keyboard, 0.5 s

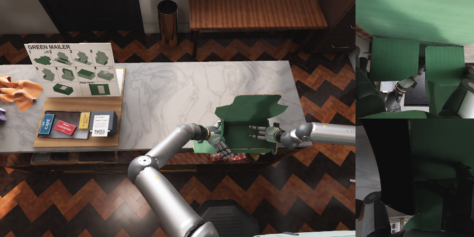R 471 1067 394, -6 87 48, -100 -4 -4, 4, tips 0 -15 128, 23 79 144, 0 7 127, -23 78 145. L 264 1050 349, 81 58 6, -8 1 100, 126, tips 0 100 127, 23 -98 131, 0 -94 134, -23 -100 131. Base. Camera 1940, 1 92 40, 100 -1 0

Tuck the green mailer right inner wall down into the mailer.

R> z2 thumb 0 -8 2 index 0 -1 -1 middle 0 6 2
